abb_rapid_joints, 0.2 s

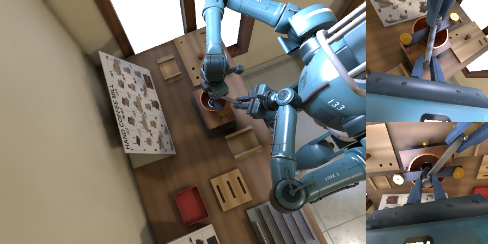R joints 99 49 -86 117 -80 97 61, 394 -183 222, 0 0 -100, -13 99 0, 24. L joints 94 5 -95 129 -136 80 -90, 323 -119 196, 54 -47 -70, -66 -75 0, 16. Torso joints 380. Base. Camera 576 215 1241, -3 -31 -95, -93 37 -9
T_ROB_R: MoveAbsJ [98.6,49.4,-85.7,116.6,-80.2,97.2,60.5], vmax, fine, tool0;
T_ROB_R: g_MoveTo 24.0;
T_ROB_L: MoveAbsJ [94.0,5.4,-95.4,129.3,-136.2,80.1,-90.4], vmax, fine, tool0;
T_ROB_L: g_MoveTo 16.4;
Set_torso [380.1];
Set_base [0.0,0.0,0.0];

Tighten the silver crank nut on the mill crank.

T_ROB_R: MoveAbsJ [100.6,49.5,-87.5,116.5,-79.2,96.4,75.8], vmax, fine, tool0;
T_ROB_R: g_MoveTo 19.1;
T_ROB_L: MoveAbsJ [94.2,5.4,-95.0,129.3,-135.7,80.1,-90.6], vmax, fine, tool0;
Set_torso [377.8];
Set_base [0.0,-0.2,0.0];
